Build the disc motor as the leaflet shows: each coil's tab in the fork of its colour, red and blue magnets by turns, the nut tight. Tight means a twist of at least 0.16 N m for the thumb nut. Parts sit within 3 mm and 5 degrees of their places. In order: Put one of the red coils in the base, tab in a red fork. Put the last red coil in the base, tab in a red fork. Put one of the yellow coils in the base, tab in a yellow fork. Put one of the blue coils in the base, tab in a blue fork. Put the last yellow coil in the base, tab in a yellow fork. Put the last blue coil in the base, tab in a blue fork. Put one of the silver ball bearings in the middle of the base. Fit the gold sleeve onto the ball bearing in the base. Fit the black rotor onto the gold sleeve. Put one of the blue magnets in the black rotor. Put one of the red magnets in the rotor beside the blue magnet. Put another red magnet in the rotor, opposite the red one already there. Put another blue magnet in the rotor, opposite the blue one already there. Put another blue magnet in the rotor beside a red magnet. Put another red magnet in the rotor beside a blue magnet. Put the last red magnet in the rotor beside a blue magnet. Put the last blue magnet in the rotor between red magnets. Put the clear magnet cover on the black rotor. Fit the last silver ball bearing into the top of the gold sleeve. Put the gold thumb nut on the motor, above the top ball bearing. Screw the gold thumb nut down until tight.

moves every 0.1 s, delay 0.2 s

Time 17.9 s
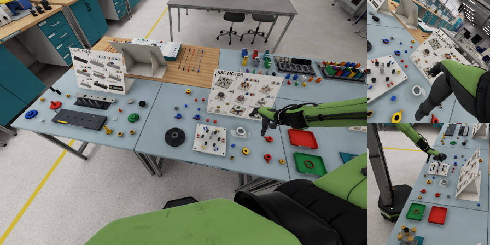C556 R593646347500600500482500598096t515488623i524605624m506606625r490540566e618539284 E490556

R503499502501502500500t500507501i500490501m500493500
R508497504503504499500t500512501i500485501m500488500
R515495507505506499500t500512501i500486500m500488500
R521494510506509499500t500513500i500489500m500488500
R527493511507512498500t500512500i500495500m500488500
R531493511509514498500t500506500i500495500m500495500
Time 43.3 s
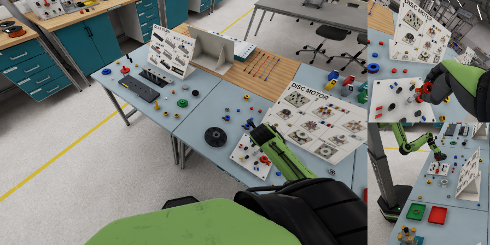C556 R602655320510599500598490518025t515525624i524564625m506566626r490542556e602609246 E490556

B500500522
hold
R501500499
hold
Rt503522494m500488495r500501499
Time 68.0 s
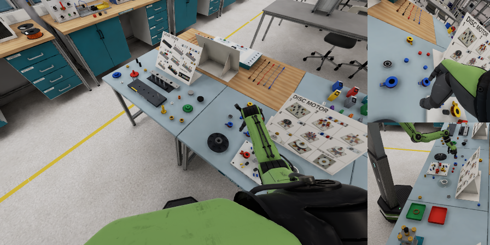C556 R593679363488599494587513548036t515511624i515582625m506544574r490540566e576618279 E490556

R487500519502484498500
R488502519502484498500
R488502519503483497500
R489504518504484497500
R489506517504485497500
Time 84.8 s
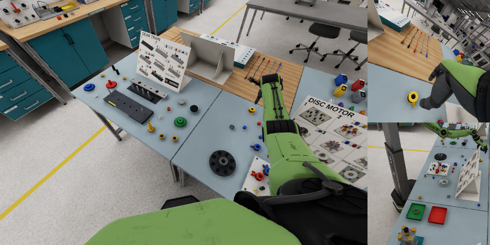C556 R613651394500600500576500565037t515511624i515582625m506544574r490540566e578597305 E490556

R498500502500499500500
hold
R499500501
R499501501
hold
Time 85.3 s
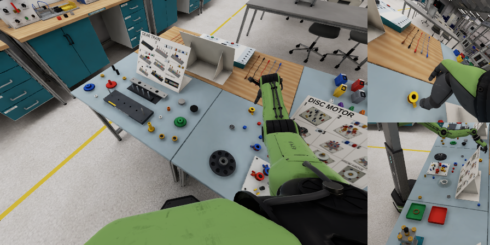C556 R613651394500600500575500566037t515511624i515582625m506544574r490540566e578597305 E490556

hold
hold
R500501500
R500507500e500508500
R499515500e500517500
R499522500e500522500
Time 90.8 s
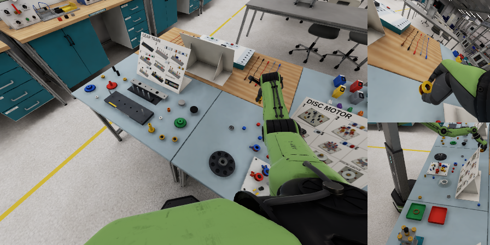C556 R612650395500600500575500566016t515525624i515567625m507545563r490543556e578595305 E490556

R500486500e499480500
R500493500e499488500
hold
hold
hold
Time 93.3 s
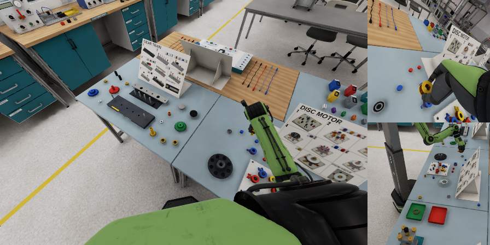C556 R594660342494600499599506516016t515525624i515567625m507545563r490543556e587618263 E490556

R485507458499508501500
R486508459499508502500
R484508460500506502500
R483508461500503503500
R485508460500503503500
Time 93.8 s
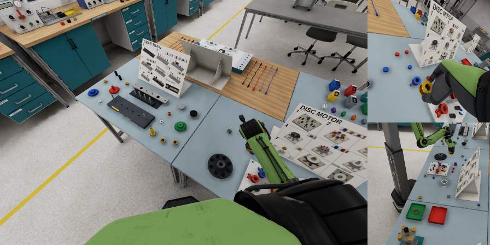C556 R586663319493600500600507502016t515525624i515567625m507545563r490543556e588620246 E490556

R488508459500506503500
R493509459500509502500
R498511459499511500500
R505511462499512498500
R510510467499512497500
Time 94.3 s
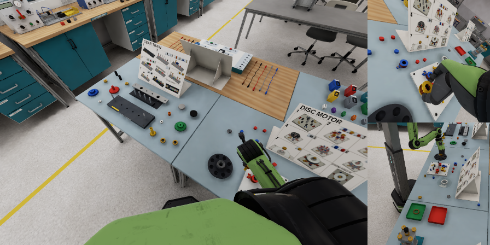C556 R580668297489599502599511491016t515525624i515567625m507545563r490543556e589617228 E490556

R513508474499511496500
R513507480498510495500
R512507484498508496500
R510506487499507496500
R509506490499507497500
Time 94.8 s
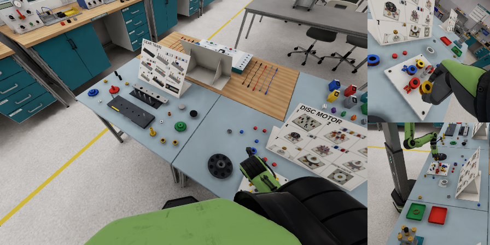C556 R586673282496600502595504470016t515525624i515567625m507545563r490543556e592613220 E490556

R507507492499506497500
R505507494499504498500
R504506496499503499500
R503506498500502499500
R502506498
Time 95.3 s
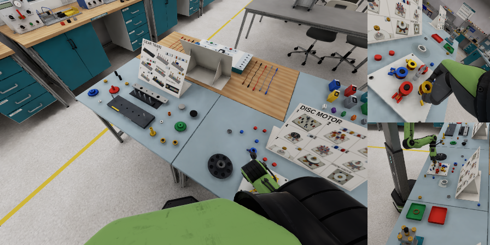C556 R591677277501600500592499461016t515525624i515567625m507545563r490543556e592613219 E490556

R501504499500501500500
R500502499
hold
hold
R500500500t503520494
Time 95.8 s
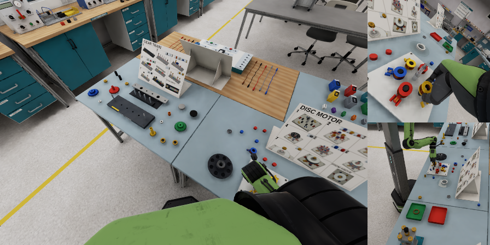C556 R592679277501600500591499459016t515525624i515567625m507545563r490543556e591613219 E490556

hold
hold
hold
hold
R500499500
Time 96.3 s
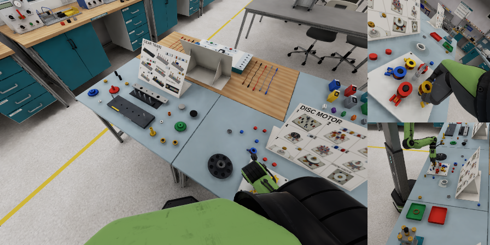C556 R592679277501600500591499459015t517525624i515567625m507545563r490543556e591613219 E490556

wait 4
R499500499
R498500499
R498499499500501500500
hold
hold
hold
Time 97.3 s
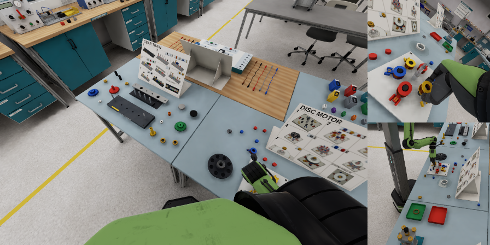C556 R592679276501600500591499458015t517525624i515567625m507545563r490543556e591613219 E490556

R500503500
R500509500t501520494i503479493e500508500
R499514500e501515500
R499516500e501518500
R500512500e500513500
hold
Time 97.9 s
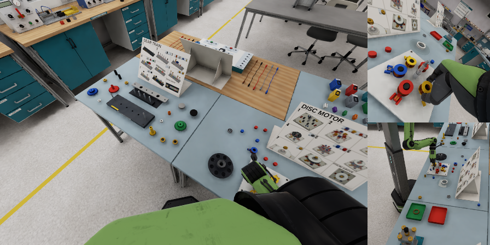C556 R592679276501600500591499458016t516525624i515567625m507545563r490543556e591613219 E490556

hold
hold
hold
R500501500
hold
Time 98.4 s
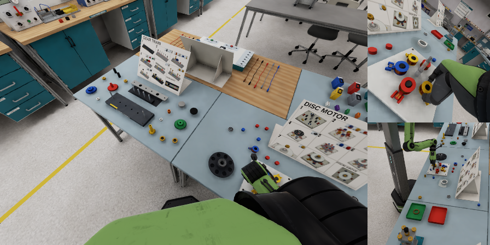C556 R592679276501600500591499458016t515525624i516567625m507545563r490543556e591613219 E490556

R499502499
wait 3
Rt501510498i501489497
Rt500501500i500499500
Rt500498500i500501500
Rt500497500i500503500
Rt500496500i500503500
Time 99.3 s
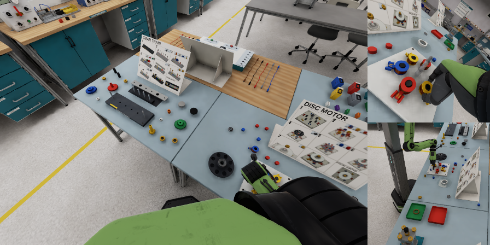C556 R592679276501600500591499458017t515524624i516568625m507545563r490543556e591613219 E490556

Rt500493500i500508500m500499503r500499503
Rt500492500m500500506r500498506
R500500500500500500500m500498507r500497507
Rt500498500m500500506r500498506
Rt500501500m500500505r500500505
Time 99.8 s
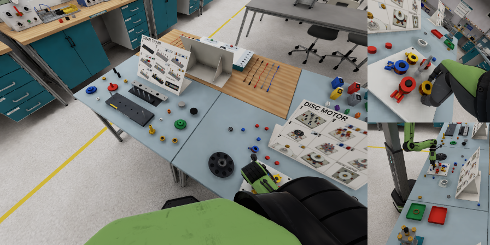C556 R591680276501600500591499458029t515516624i516576625m507544567r490541560e591613219 E490556

Ri499501500
Rm499500502r500500502
hold
Rm500500501
Ri500502500
hold
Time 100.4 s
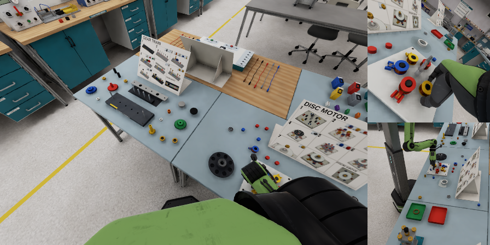C556 R591680276501600500591499458029t515516624i515577625m506544574r490540566e591613219 E490556

hold
R499501500
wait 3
R500498499
R500493499e500492499
R500485500e500484500
R500477500i500499500e500479500
R500473500e502477500
R500475500e501477500
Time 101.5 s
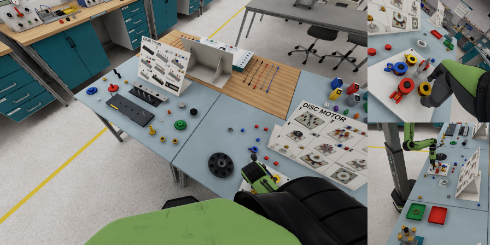C556 R591679276501600500591499458030t515516624i515578625m506544574r490540566e591612219 E490556

R500477500e500478500
R500478500e500478500
R500478500e500478500
R500481500e499479500
R500488500e498484500
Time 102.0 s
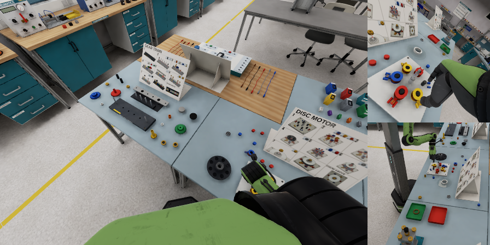C556 R591679276501600500591499458029t515516624i515577625m506544574r490540566e591612219 E490556

hold
hold
hold
hold
hold
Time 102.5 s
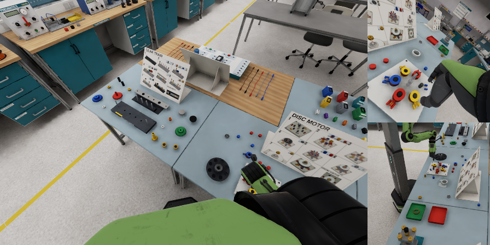C556 R591680276501600500591499458029t515516624i515577625m506544574r490540566e591613219 E490556

B500500495
B500500485
B500500471
B500500458
B500500448
R500499499 B500500440
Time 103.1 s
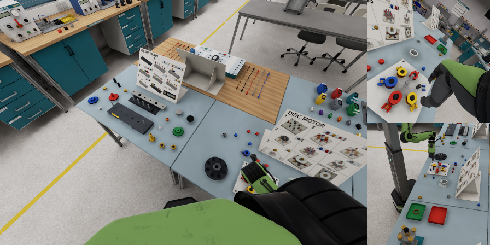C556 R591680276501600500591499458029t515516624i515577625m506544574r490540566e591613217 E490556

B500500432
R500500499 B500500426
B500500424
B500500424
B500500427
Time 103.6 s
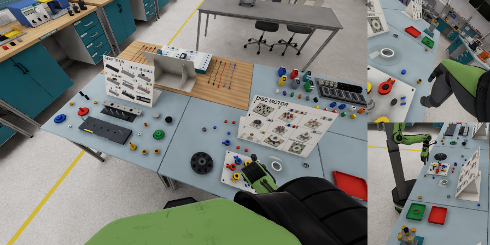C556 R591680276501600500591499458029t515516624i515577625m506544574r490540566e591613216 E490556

B500500431
B500500437
B500500445
B500500456
B500500467
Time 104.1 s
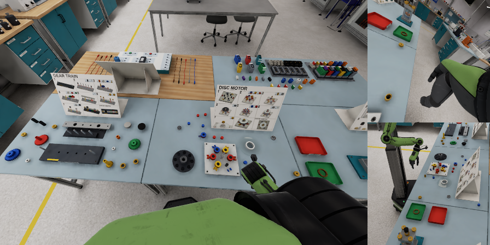C556 R591680276501600500591499458029t515516624i515577625m506544574r490540566e591613217 E490556

R499500501 B500500480
hold
R500499502
R500499501
hold
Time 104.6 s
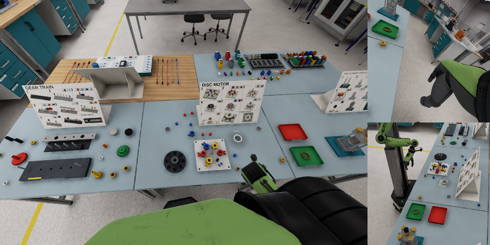C556 R591680276501600500591499458029t515516624i515577625m506544574r490540566e591613219 E490556

hold
R498500503500498501500t500495500i500505500
R495499507499496502500
R491497511499493504500
R488495515499490505500
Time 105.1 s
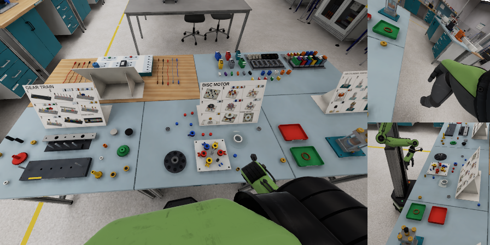C556 R591680277500600500591500460032t515514624i515580625m506544574r490540566e590614220 E490556

R485494519498488506500
R482493522498486507500
R480491523498485507500
R479490524498484507500
R479491524499484507500
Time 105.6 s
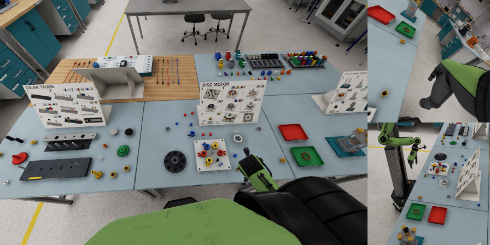C556 R582676287490599495598509480036t515512624i515582625m506544574r490540566e587618225 E490556

R478492524499485507500
R477493525499485507500
R476493526500485507500
R477493526500484507500
R477493527501484506500
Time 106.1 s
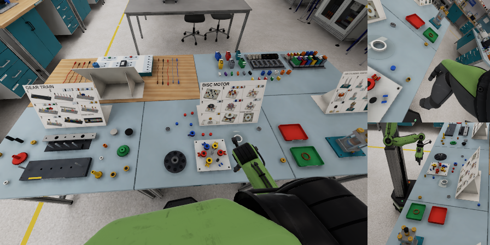C556 R570672300480597488597521508036t515512624i515582625m506544574r490540566e580624233 E490556

R477492527501484506500
R477491526502484505500
R478490525502484505500
R479490524502484504500
R479490524503484504500
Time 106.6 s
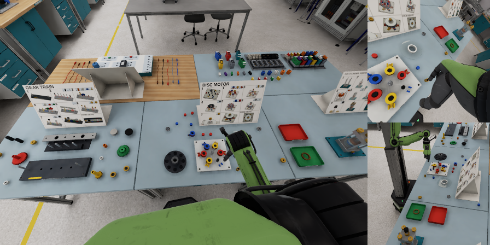C556 R558667313474595483587531537036t515512624i515582625m506544574r490540566e571628243 E490556

R480491524503484503500
R480491524503484503500
R480490523504484502500
R481489523504484502500
R481489523504484501500
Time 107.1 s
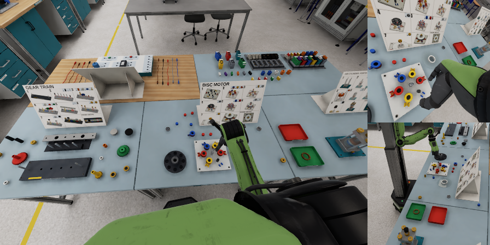C556 R548662325474594479572534561036t515512624i515582625m506544574r490540566e564630251 E490556

R481490522505484501500
R482491521505484500500
R483492521505484500500
R482492521505484499500
R482491521506484499500
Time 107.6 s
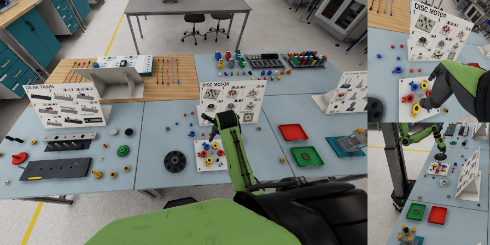C556 R537656338479596479547528584036t515512624i515582625m506544574r490540566e554631262 E490556

R482489521506484499500
R483489521506485498500
R483489520506485498500
R483489520507485498500
R482490520507485497500
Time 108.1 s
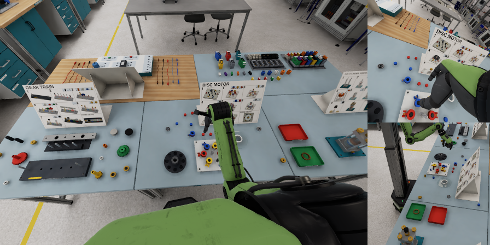C556 R528651350487598484520518596036t515512624i515582625m506544574r490540566e546629269 E490556

R482489520507485497500
R483489520507485496500
R485490519507487497500
R487493516506490497500
R490495511505493498500
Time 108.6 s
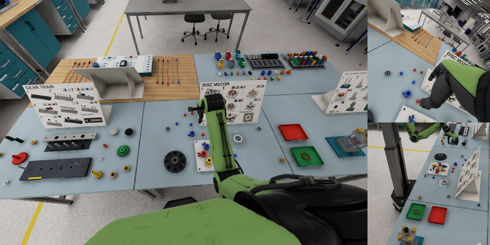C556 R519646361497600495492505600036t515512624i515582625m506544574r490540566e539627276 E490556

R494496507503495499500
R497498503
R499499501501499500500
hold
R500500499500500500500
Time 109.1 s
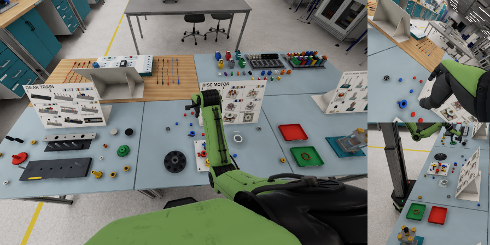C556 R516643366500600500483500598036t515512624i515582625m506544574r490540566e536626278 E490556

hold
R500503500
R500507500e500507500
R500512500e500513501
R500516500e500517501
R500519500e500519500
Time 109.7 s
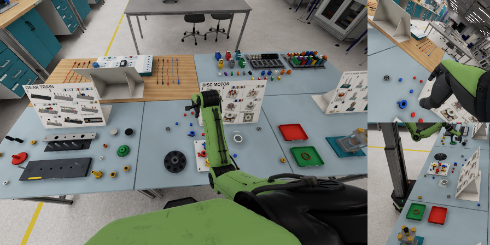C556 R516644366500600501482499598036t515512624i515582625m506544574r490540566e536627278 E490556

R500524500e500521499
R500526500e500522498
R500523500e500521499
R500520500e500521500
R500520500e500521500
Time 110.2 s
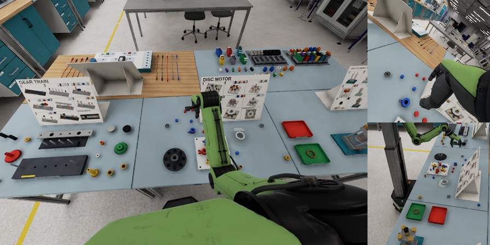C556 R516645366500600501482499598036t515512624i515582625m506544574r490540566e536628277 E490556

R500521500e500521500
R500521500e500521500
R500520500e500521500
R500520500e500521500
R500521500e500521500
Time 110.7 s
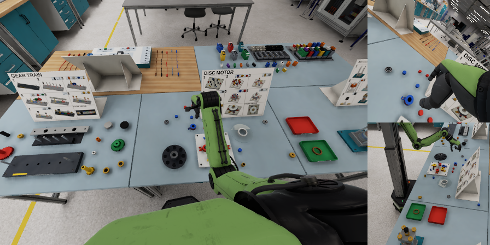C556 R516645366500600501483499598036t515512624i515582625m506544574r490540566e536628277 E490556

R500521500e500521500
R500521500e500521500
R500520500e500521500
R499520500e500521500
R499520500e500521500
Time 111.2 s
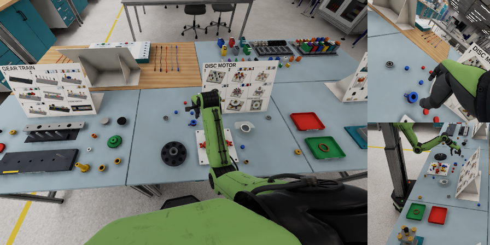C556 R516645366500600501483499598036t515512624i515582625m506544574r490540566e536628277 E490556

R500520500e500521500
R500521500e500521500
R500521500e500521500
R500521500e500521500
R500521500e500521500
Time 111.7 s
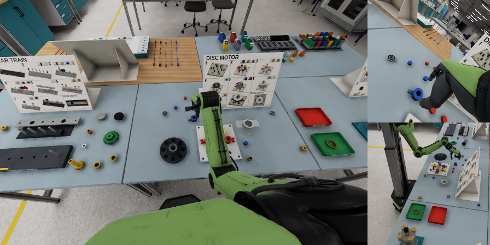C556 R516645366500600501482499598036t515512624i515582625m506544574r490540566e536628277 E490556

R500520500e500521500
R500519500e500520501
R500515500e500520502
R500511500e500516502
R500506500e500508501
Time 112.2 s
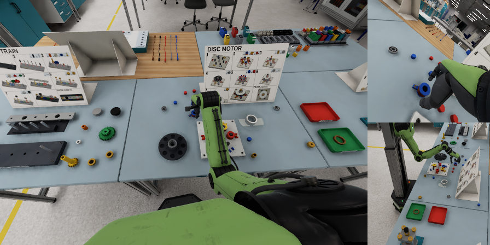C556 R516645366500600501483499598036t515512624i515582625m506544574r490540566e536627278 E490556

hold
hold
hold
hold
R499501500
hold
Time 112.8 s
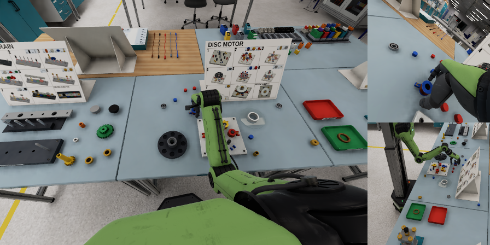C556 R516643366500600501482499598036t515512624i515582625m506544574r490540566e536626278 E490556

R499500500
R499500501
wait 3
Rt500507500i500495500
hold
Ri500495500
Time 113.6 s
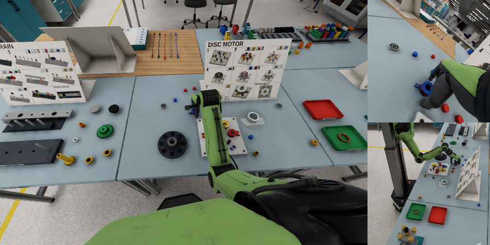C556 R516643366500600501482499598035t515512624i515581625m506544574r490540566e536626278 E490556

Rt500504500i500495500
Ri500495500
Rt500503500i500495500
Rt500503500i500495500
Rt500503500i500495500
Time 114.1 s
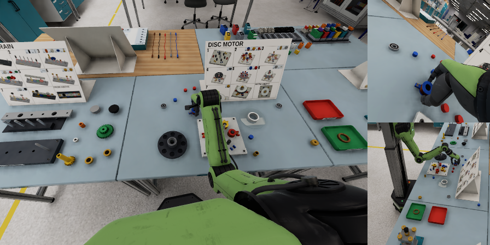C556 R516643366500600501482499598023t515520624i515573625m507544574r490540566e536626278 E490556

Rt500503500i500495500
Rt500503500i500495500
Rt500504500i500499500
Rt500506499i501493498m500500499r500500499
Rt501514497i502485496m500500497r500500497
Rt501520494i503478493
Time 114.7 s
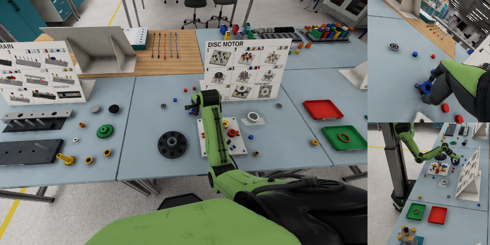C556 R516643366500600501482499598018t515523624i515569626m507544574r490540566e536626278 E490556

Rm500500497r500500497
Rt502521494i503479493m500500497r500500497
Rm500500497
Rm500500497r500500497
hold
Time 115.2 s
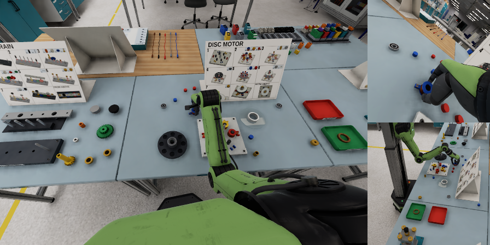C556 R516643366500600501482499598016t515524624i515567625m507544570r490540562e536626278 E490556

R499496500m500500497r500501497
R499490501500499500500
R498482501m500500497r500501498
R499474501
R505467500500502500500m500501498r500501499
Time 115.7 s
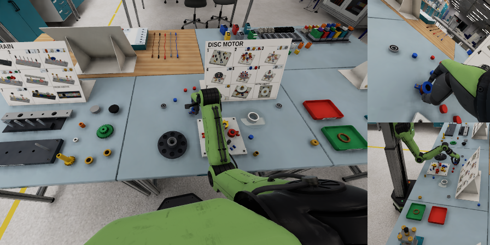C556 R515639366500600501482499598016t515524624i515567625m507544565r490541558e535625280 E490556

R514463497501505500500
R524466494503509500500
R532474491505512501500m500500499r500501499
R536483489506514501500
R537488489506515501500
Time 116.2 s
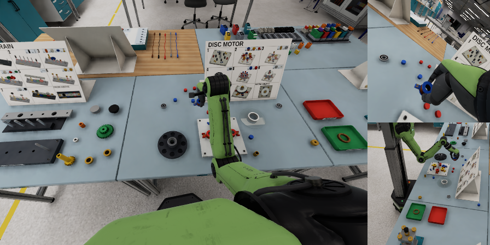C556 R524622364500600506494494600016t515524624i515567625m507545563r490542556e542623285 E490556

R538491489508514501500
R538493490510513500500
R538494489511512500500
R537494487512510500500
R534497487513507499500
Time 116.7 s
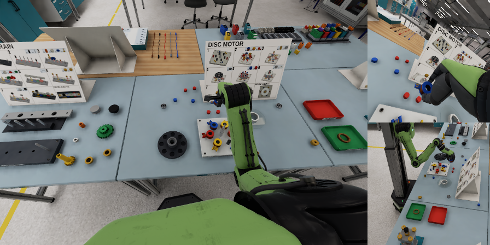C556 R545618360502598522520478596016t515524624i515566625m507545563r490543556e563624276 E490556

R530500489513503499500
R525502489512499499500
R519503489510496499500
R515502488507494500500
R510501488505493501500
